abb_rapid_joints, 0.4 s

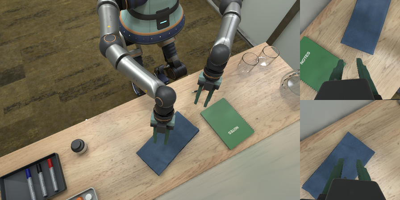R joints 97 21 -97 41 80 -79 57, 675 -290 859, 31 -20 -93, -58 -81 -2, 30. L joints 95 -2 -89 46 91 -72 4, 605 -60 860, 27 -26 -93, -71 -71 -1, 30. Torso joints 200. Camera 828 -391 1592, -40 17 -90, 44 90 -2
T_ROB_R: MoveAbsJ [96.9,21.3,-96.8,41.2,80.0,-79.1,56.9], vmax, fine, tool0;
T_ROB_R: g_MoveTo 29.7;
T_ROB_L: MoveAbsJ [94.9,-2.4,-89.4,46.4,91.4,-71.9,4.2], vmax, fine, tool0;
T_ROB_L: g_MoveTo 29.7;
Set_torso [200.4];

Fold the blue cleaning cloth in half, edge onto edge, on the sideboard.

T_ROB_R: MoveAbsJ [97.6,18.9,-95.0,35.5,82.9,-83.4,52.6], vmax, fine, tool0;
T_ROB_L: MoveAbsJ [96.4,-4.9,-88.9,41.6,93.1,-77.4,1.8], vmax, fine, tool0;
